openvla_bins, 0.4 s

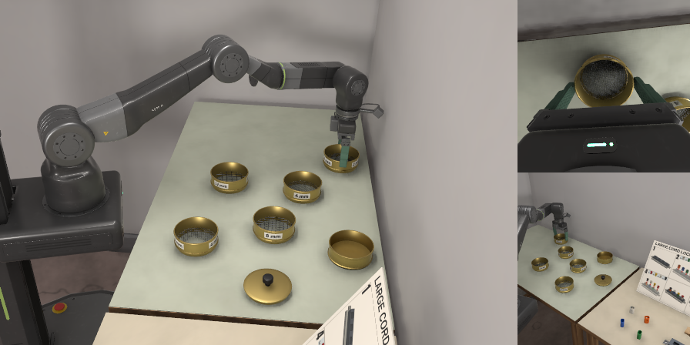R 249 -59 1672, -3 85 53, -9 53 -85, 110. Base. Camera 878, 3 -84 -53

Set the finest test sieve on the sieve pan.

128 133 131 128 128 128 255 128 128 128
